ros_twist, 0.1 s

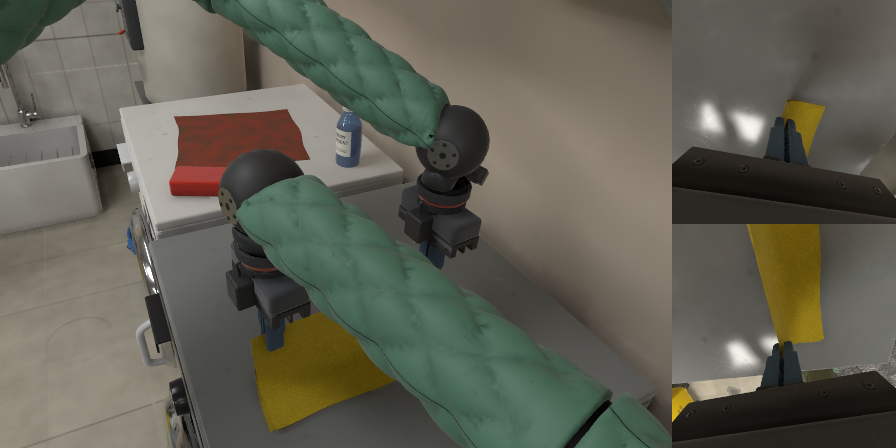R 535 223 83, 0 0 -100, 11 -99 0, 3. L 783 249 82, 0 0 -100, 10 -99 0, 3. Camera 409 -194 560, 36 73 -58, 90 -43 3

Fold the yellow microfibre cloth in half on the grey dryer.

right_twist: {linear: {x: -0.009, y: 0.110, z: -0.091}, angular: {x: 0.00, y: 0.00, z: 0.00}}
right_gripper: {position: 0.005}
left_twist: {linear: {x: -0.012, y: 0.110, z: -0.093}, angular: {x: 0.00, y: 0.00, z: 0.00}}
left_gripper: {position: 0.005}
